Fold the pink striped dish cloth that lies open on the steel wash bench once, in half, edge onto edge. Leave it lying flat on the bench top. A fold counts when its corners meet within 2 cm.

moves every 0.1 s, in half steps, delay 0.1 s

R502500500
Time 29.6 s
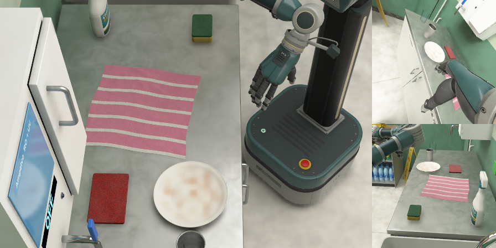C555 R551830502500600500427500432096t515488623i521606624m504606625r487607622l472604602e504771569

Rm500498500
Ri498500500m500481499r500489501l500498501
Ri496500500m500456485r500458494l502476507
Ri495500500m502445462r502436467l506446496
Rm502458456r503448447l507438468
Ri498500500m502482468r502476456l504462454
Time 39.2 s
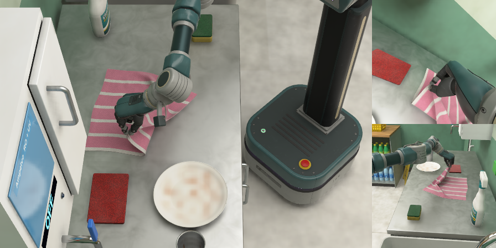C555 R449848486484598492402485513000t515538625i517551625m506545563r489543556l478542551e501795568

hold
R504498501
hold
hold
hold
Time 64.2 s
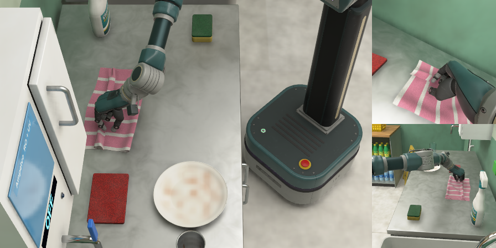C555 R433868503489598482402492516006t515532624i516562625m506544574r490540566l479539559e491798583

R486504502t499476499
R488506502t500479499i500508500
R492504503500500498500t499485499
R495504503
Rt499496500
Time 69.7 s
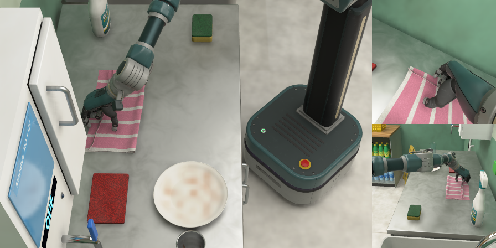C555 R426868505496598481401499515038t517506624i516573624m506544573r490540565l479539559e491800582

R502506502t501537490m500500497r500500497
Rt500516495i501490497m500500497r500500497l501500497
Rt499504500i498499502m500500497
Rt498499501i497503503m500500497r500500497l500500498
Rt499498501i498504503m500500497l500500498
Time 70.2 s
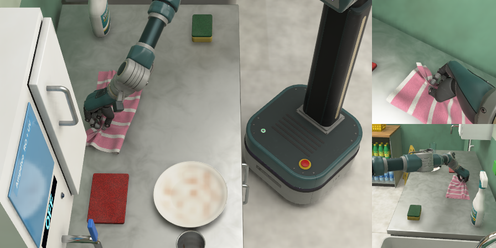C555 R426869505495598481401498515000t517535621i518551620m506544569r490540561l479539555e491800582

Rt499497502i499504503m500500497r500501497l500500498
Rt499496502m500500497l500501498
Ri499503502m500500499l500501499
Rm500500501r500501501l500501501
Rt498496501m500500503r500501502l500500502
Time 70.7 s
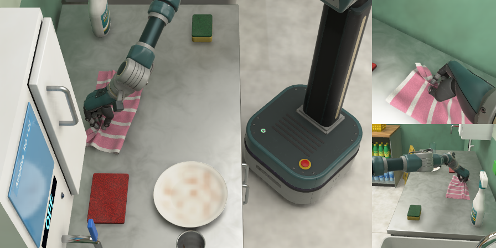C555 R426869505495598481401498515000t517534623i516555624m507544565r490541558l479540552e491800582

Rm500500504r500500503l500500503
Rt498496501m500500504r500499503l500499503
Ri500503501m500500503r500499503
Rt499496501m500500503r500500503l501499502
hold
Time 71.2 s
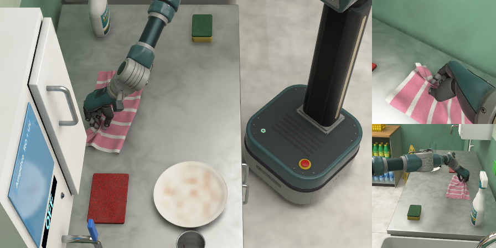C555 R426869505495598481401498515002t516533623i516556624m507544570r490540562l478539556e491800582

Ri499502501
R504504501499500496500i499502501l500500501
R504502503494498489500i499504501m500500501r500500501l500500501
R501500504486496484500t499498501i499506501m500500502r500500502l500500502
R495500507480496483500t499500501i499506501
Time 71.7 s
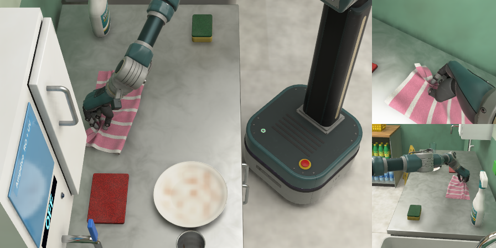C555 R426868505499598478401503515005t516530624i516557624m507544572r490541564l479539558e491800583

R487500508478496485500i499506501
R483502508481496489500i499506501
R483502508484496496500i499507501
R485502508486498498500
R487502506490498501500i499507502
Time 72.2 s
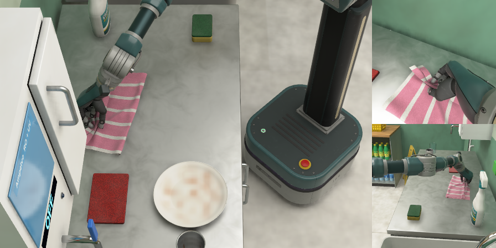C555 R422868506509593464401513510007t515531625i516560624m507544574r490541566l479539559e488802589

R493502505494498501500i499506502
Ri499506502
Ri499506501r500499500
hold
hold
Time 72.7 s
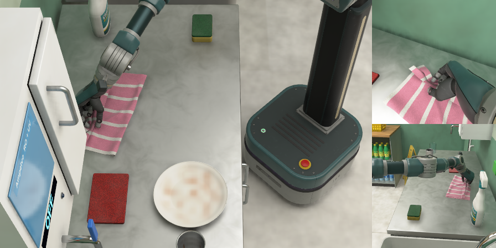C555 R421868506509591460401513508008t515531625i515563626m507544574r490540566l479539559e487803592

R497504504498500500500
R491504507494498501500
R487502508492496503500
R487502508492496503500
R487502506492496503500
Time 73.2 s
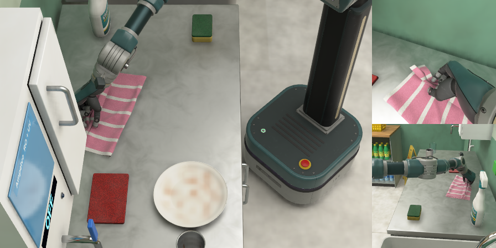C555 R418868507509589456401513506008t515531625i515564625m507544574r490540566l479539559e487803593

R489502506494496501500i499504501
R493502505
R497502504498500500500
hold
hold
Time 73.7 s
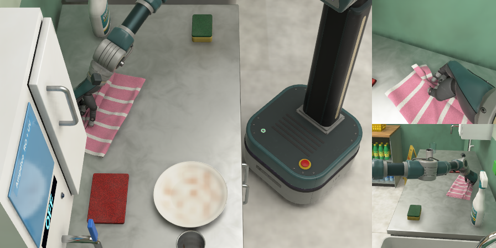C555 R415868507509588453401512504008t515531625i515564626m507544574r490540566l479539559e486805594

R500498502502500516500t500499500
R493494503504500531500t500494500i498510500
R492490503504500541500t500488500i499516499
R494486501504500541500t500488500i500512499
R498488500504500541500i501504500
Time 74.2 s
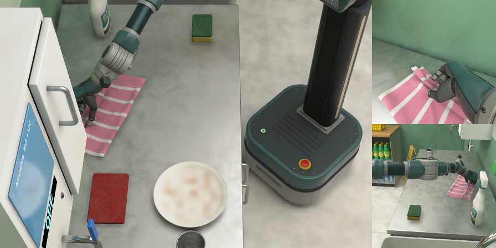C555 R413867508490589455400491504022t515523625i514576626m507544574r490540566l479539559e485803597

R500490500504500539500i501498500
R502492500504500527500
R504496501
hold
hold
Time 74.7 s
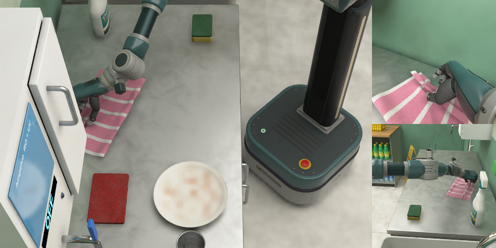C555 R411865508471586457405470503028t515517625i515576625m507544574r490540566l479539559e485803598

hold
hold
hold
hold
hold
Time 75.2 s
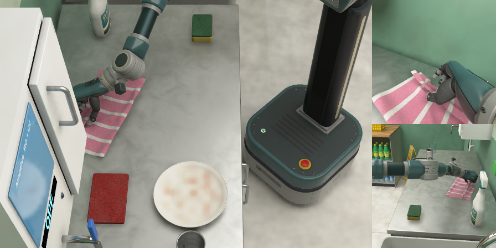C555 R411865508471586457405470503028t515517625i515576625m507544574r490540566l479539559e485803598

R500500502
R497502504
R493502505
R489498504
R485496506
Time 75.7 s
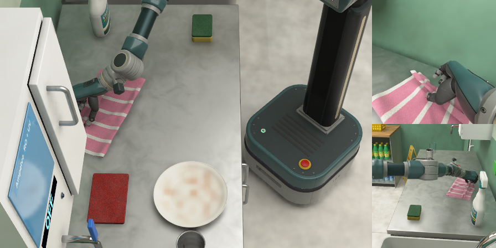C555 R410866508471586457405470503028t515517625i515576625m507544574r490540566l479539559e485803597

R483494508
R480494509
R483492508
R489494504
hold
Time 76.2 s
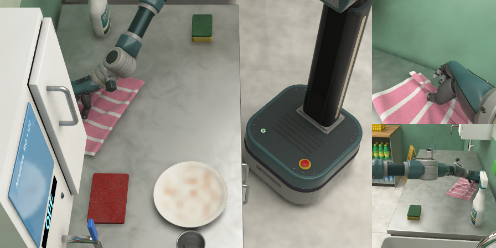C555 R405865510471586458405470503028t515517625i515576625m507544574r490540566l479539559e485804596

hold
hold
hold
hold
R506500501
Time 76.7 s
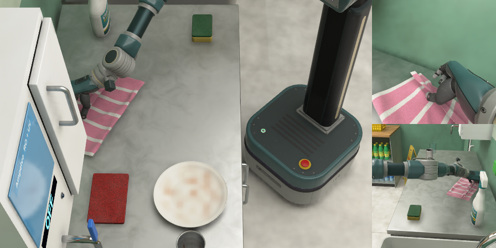C555 R404865510471586457405470503028t515517625i515576625m507544574r490540566l479539559e486804596

hold
hold
hold
hold
hold
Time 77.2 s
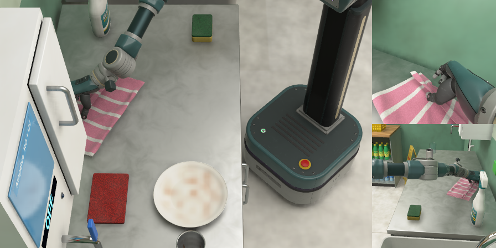C555 R405865510471586457405470503028t515517625i515576625m507544574r490540566l479539559e486804596

hold
hold
hold
hold
R514486498498512498500t500504500i500497500
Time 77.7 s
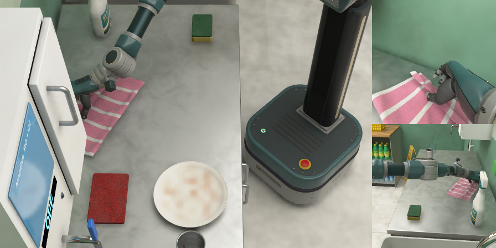C555 R405865510471586457405470503028t515517625i515576625m507544574r490540566l479539559e486804596

R527476494499526494500t500509500i500492500
R544472488499534492500t500513500i500488500
R550480487501534492500t500512500i500488500
R548490491501534492500t500503500i500495500
R540502492499534492500t501510497i502490497m500500499r500500499l500500499
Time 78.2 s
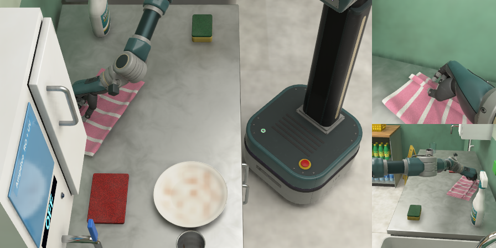C555 R412861508467587464406475525008t515530625i515564626m507544574r490540566l479539559e486801593

R525516496499528492500t500502500i500498500m500500501r499500500l500500501
R512524498501520494500t500504499i500496499l501500500
R504524501t501515495i502485495m500500498r500501498l500500498
R504522501t500500501i500500501m499500500r500500501l501500500
R502516502t500505499i500497499m500500499r500501500l500500499
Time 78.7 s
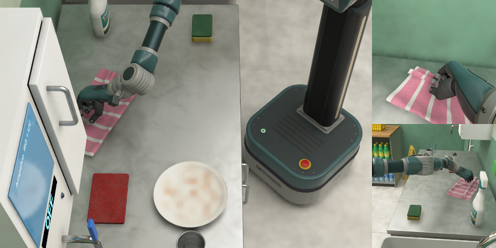C555 R416865507465589470411480541000t516540622i517552622m507544573r490540564l479539558e491804584

R502512502t502515494i503487494m500500498r500500498l500500499
R502504500t499497501i499504501m500500501r500500501l500500501
Rt499493502
Ri498506502r500500502
Ri499502501
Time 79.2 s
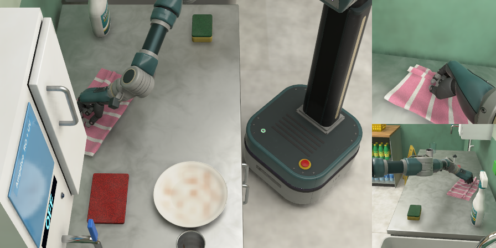C555 R416868508465589470411479541000t515537624i516558625m506544574r490540566l479539560e491806583

hold
hold
R500496502498500498500
R495494503497500493500
R489494506494500487500
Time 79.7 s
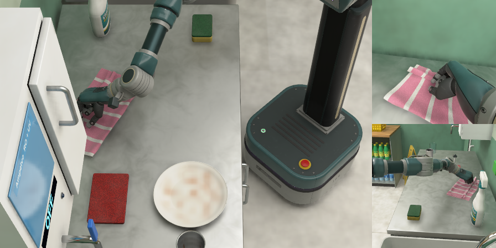C555 R415868508466589469411481541001t515535624i516559626m506544574r490540566l479539560e491806583

R489496508491500480500
R491500509489500478500
R497504508489500478500
R499506504
R502504502497500493500
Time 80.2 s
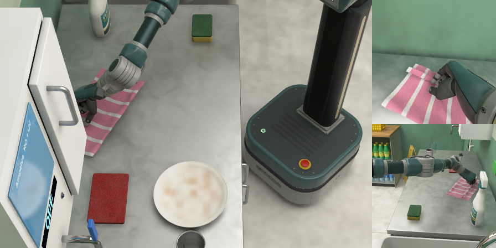C555 R413868509481591462409499542002t515535624i516559626m506544574r490540566l479539560e491805585

hold
Ri500501500
hold
hold
R506502501
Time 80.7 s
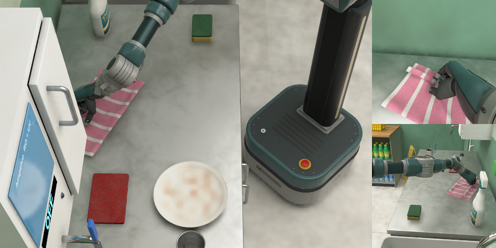C555 R413868509482591462409500542002t515535624i516558625m506544574r490540566l479539560e491806585

hold
Ri499501500
R504504501
hold
hold
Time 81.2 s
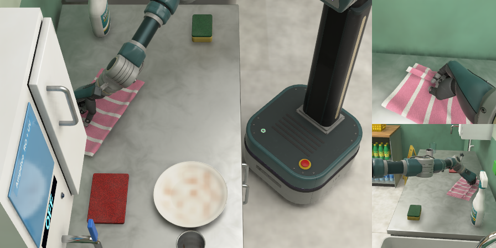C555 R413868509482591461409500542002t515535624i516558625m506544574r490540566l479539560e491806585

Rt499492500i503507500
Rt498481499
Rt498480499i503508500
Rt498478499i503511501
Rt498481500i502512501
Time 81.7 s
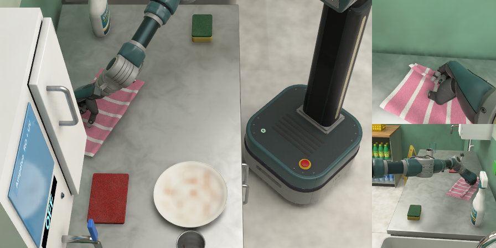C555 R413869509482591461409500542018t515521623i519565625m506544574r490540566l479539560e491806584

Rt498486500i501512501
Rt497485500i501512500
Rt496492501
Rt496497502
Rt497500501i500502500
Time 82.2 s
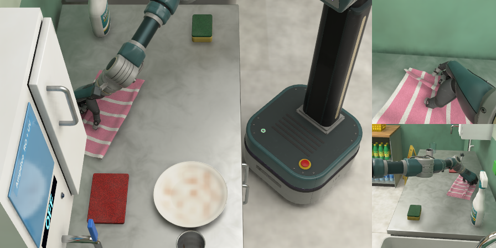C555 R413868509483591461409501542044t513504624i521582625m506544574r490540566l479539560e491806584

hold
hold
hold
R506502501504500503500
R512500504507496505500
